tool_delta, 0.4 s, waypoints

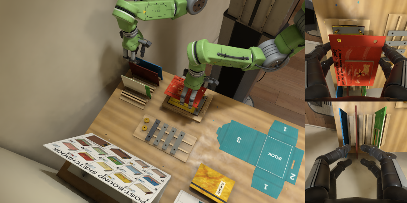R -150 831 652, 0 100 0, -49 0 -87, 20, tips 19 -18 147, 18 17 146, -18 18 146, -18 -18 146. L 89 889 482, -4 100 -8, -49 -9 -87, 103, tips 18 61 147, 18 -58 147, -18 -58 147, -18 61 147. Base. Camera 1014, -8 89 45, 100 9 0

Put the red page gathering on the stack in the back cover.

R491468525500500500501t500499500i500500500m500500500r500500500 L505483536509502498485t500486502i500521501m500523501r500478502 B500500500
